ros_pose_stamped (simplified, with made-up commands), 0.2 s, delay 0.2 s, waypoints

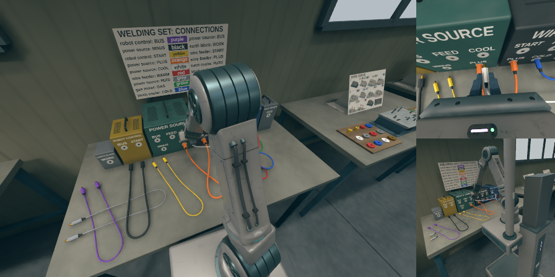R 597 53 135, 60 3 -80, 4 -100 0, 15. Base. Camera 3 127 680, 71 -21 -67, -29 -96 0
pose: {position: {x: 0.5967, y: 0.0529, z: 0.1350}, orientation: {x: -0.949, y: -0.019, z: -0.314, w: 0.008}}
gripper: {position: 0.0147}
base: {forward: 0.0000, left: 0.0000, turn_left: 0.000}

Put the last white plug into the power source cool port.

pose: {position: {x: 0.5992, y: 0.0542, z: 0.1350}, orientation: {x: -0.950, y: -0.017, z: -0.313, w: 0.007}}
gripper: {position: 0.0000}
base: {forward: -0.0001, left: 0.0000, turn_left: 0.000}
